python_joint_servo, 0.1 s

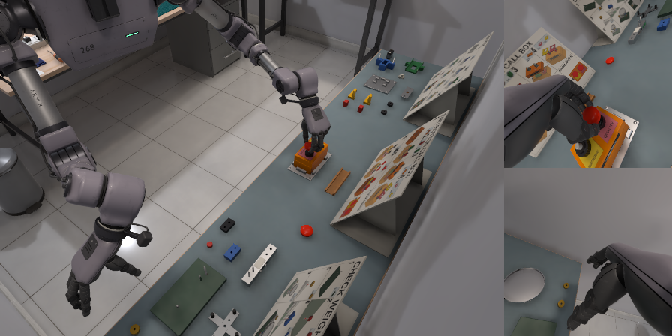R joints 28 1 97 140 111 -110, 562 -289 1039, 11 -1 -99, 5 -100 2, 96, tips 15 -12 123, 26 105 124, 5 106 125, -16 106 122, -40 102 103. L joints -14 45 105 47 -49 -6, 424 448 914, 1 -1 -100, -97 26 -1, 31, tips 16 -24 124, 23 -70 125, 5 -70 125, -12 -43 55, -28 -40 50. Torso joints 576. Base. Camera 988 -228 1720, -55 41 -73, 62 79 -2
right.servo_j([0.487, 0.022, 1.701, 2.451, 1.940, -1.928])
right.gripper.move(0.096)
right.move_thumb(0.015, -0.012, 0.123)
right.move_index(0.026, 0.105, 0.124)
right.move_middle(0.005, 0.106, 0.125)
right.move_ring(-0.016, 0.106, 0.122)
right.move_little(-0.040, 0.102, 0.103)
left.servo_j([-0.249, 0.780, 1.829, 0.826, -0.857, -0.104])
left.gripper.move(0.031)
left.move_thumb(0.016, -0.024, 0.124)
left.move_index(0.023, -0.070, 0.125)
left.move_middle(0.005, -0.070, 0.125)
left.move_ring(-0.012, -0.043, 0.055)
left.move_little(-0.028, -0.040, 0.050)
torso.move(0.576)
base.move(0.000, 0.000, 0.000)

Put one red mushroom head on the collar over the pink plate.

left.servo_j([-0.243, 0.766, 1.816, 0.824, -0.855, -0.120])
left.gripper.move(0.016)
left.move_thumb(0.019, -0.054, 0.113)
left.move_index(0.022, -0.054, 0.121)
left.move_middle(0.005, -0.054, 0.119)
